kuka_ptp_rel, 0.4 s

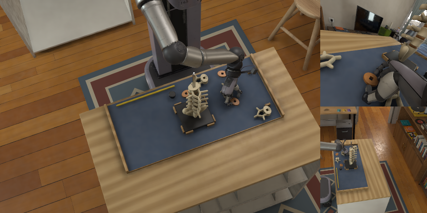R joints 76 1 61 87 41 90 -5, 477 68 800, 41 21 -89, 45 -89 0, 21, tips 13 16 91, 13 62 92, 5 37 61, -8 34 55. Torso joints 808. Base. Camera 1181 -386 2475, -43 8 -90, 33 94 -7

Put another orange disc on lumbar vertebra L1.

PTP_REL {A1 -0.53, A2 -0.62, A3 -0.21, A4 -1.47, A5 -0.10, A6 -0.65, A7 -0.27}
GRIP(25.1)
SET_thumb({thumb_x -0.1, thumb_y -0.4, thumb_z -0.4})
SET_index({index_x 0.6, index_y -0.7, index_z -0.2})
SET_middle({middle_x -0.8, middle_y 0.0, middle_z 0.0})
SET_ring({ring_x 0.8, ring_y 0.0, ring_z -0.1})
